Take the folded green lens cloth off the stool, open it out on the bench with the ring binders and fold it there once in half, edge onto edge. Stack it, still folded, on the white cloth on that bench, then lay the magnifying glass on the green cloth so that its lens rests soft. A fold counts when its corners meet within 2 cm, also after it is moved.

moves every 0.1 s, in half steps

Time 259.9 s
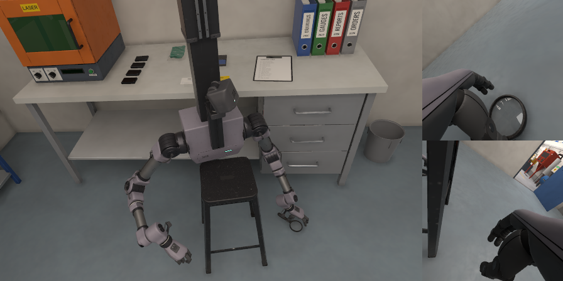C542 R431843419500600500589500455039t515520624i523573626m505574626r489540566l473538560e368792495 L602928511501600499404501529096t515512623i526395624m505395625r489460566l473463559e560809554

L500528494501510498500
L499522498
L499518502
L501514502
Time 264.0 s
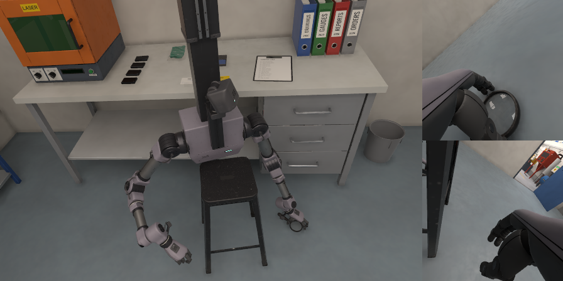C542 R431843419500600500589500455039t515520624i523573626m505574626r489540566l473538560e368792495 L602935510502600499406502533096t515509623i525400625m505395625r489460566l473463559e559811542

Lt500490501i500505500
Lt500489501i500505500m500507501
Lm500507501
Li499506500
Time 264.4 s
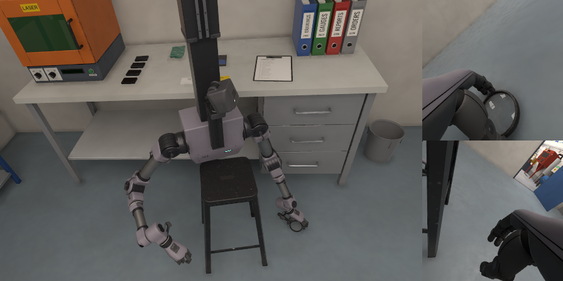C542 R431843419500600500589500455039t515520624i523573626m505574626r489540566l473538560e368792495 L602935510501600499406502533091t515507623i525405625m505396624r489460566l473463559e559811542

Lt500490501m500507501
L498502501i499506500m500507501
Li499506500m500507501
Lt500491501i499506500
Lt500496501i500501501
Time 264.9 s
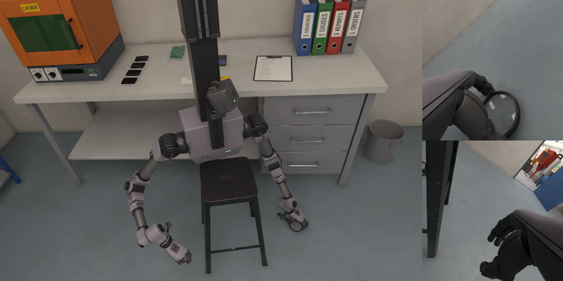C542 R431843418500600500589500455039t515520624i523573626m505574626r489540566l473538560e368792495 L602935510501600499406502533086t515505624i524410625m505398625r489460566l473463559e559811542

hold
L496496501
L496492501t500496501i500499500m500506501
L499484502i500498500m500505500
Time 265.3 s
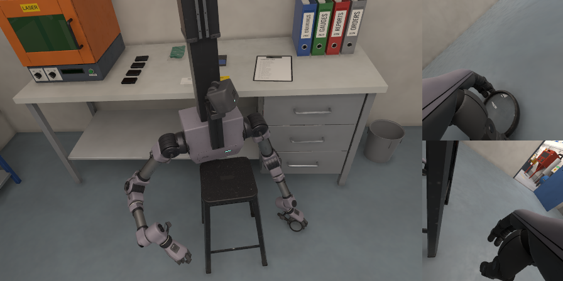C542 R431843419500600500589500455039t515520624i523573626m505574626r489540566l473538560e368792495 L602934510502600499406502533082t515504624i525408626m505405626r489460566l473463559e559811544

L502480501m500505500
L502474501t500499500m500505500
L502468501i500499500m500505500
L499466502m500505500
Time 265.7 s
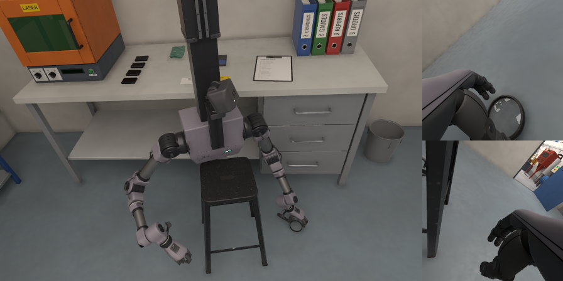C542 R431842418500600500589500455039t515520624i523573626m505574626r489540566l473538560e368792495 L602928510502600499406502533078t515502624i525406626m505411625r489460566l473463559e560809553

L498470499m500505500
L498482499i500499500m500505500
Lm500505500
L501500498i500499500m500505500
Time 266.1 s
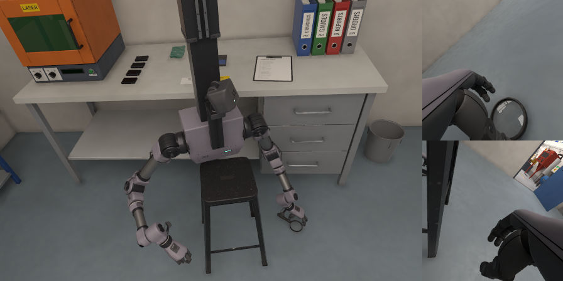C542 R431842419500600500589500455039t515520624i523573626m505574626r489540566l473538560e368792495 L602925510502600499406502533076t515503624i525405626m505418626r489460566l473463559e561807558

Li500499500m500505500
Lm500505500
Li500499500m500505500
Lm500505500
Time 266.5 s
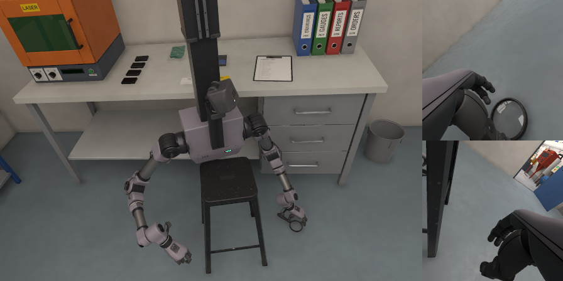C542 R431843419500600500589500455039t515520624i523573626m505574626r489540566l473538560e368792495 L602925510502600499406502533073t515503624i525404626m505424626r489460566l473463559e561807558

Li500499500m500505500
Lm500505500
Li500499500m500505500
Lm500506500
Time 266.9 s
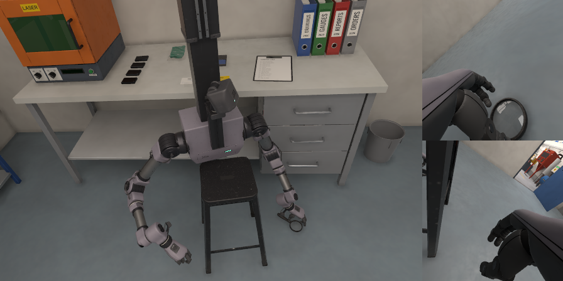C542 R431842418500600500589500455039t515520624i523573626m505574626r489540566l473538560e368792495 L602925510502600499406502533071t515503624i525402626m505430626r489460566l473463559e561807558

Lm500506500
Li500499500m500506500
Lm500506500
Lm500506500
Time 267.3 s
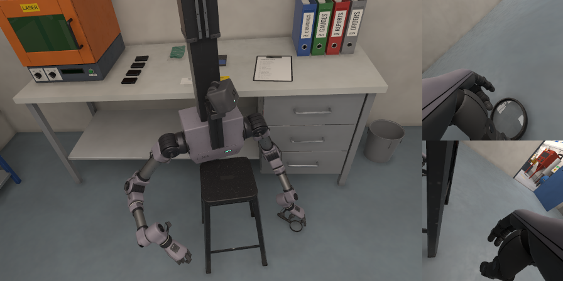C542 R431843419500600500589500455039t515520624i523573626m505574626r489540566l473538560e368792495 L602925510502600499406502533068t515503624i525401626m505438626r489460566l473463559e561807558

Lm500506500
Lm500506500
Lm500506500
Lm500506500
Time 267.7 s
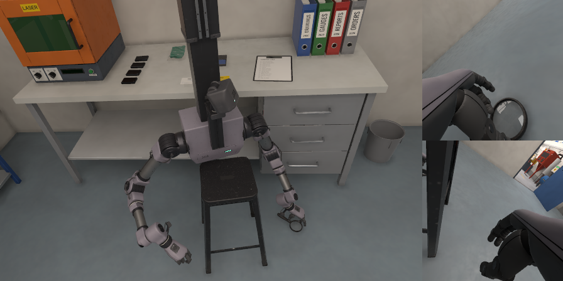C542 R431843419500600500589500455039t515520624i523573626m505574626r489540566l473538560e368792495 L602925510502600499406502533064t515503624i525401626m505446626r489460566l473463559e561807558

Lt500496501i500501500m500502499
Lt500481501i499508501m500506496r500500498l500500498
Lt500498500i500501500m500502500r500499500l500499500
Lt500499499i500502499r500500501l500500501
